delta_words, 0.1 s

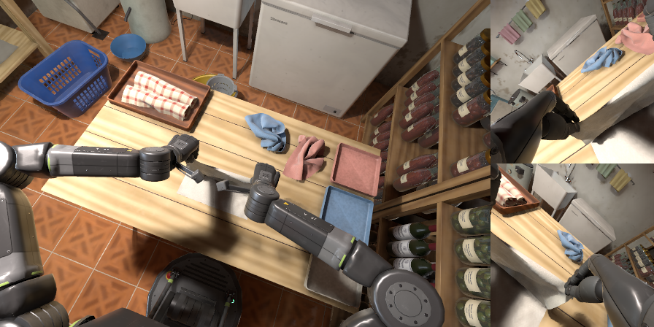R 107 723 236, 2 100 5, 28 -5 96, 0, tips 15 41 126, 21 48 125, 3 51 127, -13 47 122, -28 49 109. L -106 724 313, 2 100 5, -39 6 -92, 0, tips 15 -40 126, 21 -54 127, 4 -52 126, -12 -47 122, -28 -49 109. Base. Camera 858, 9 92 38, 100 -9 0

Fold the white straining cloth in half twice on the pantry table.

R right 5 up 1 away 18 tipaway 0t502524491i499489495m501491496r500501500l500501500 L right 4 up 1 away 19t502476491i499514495m501507497r500500500l500499500 B500500500
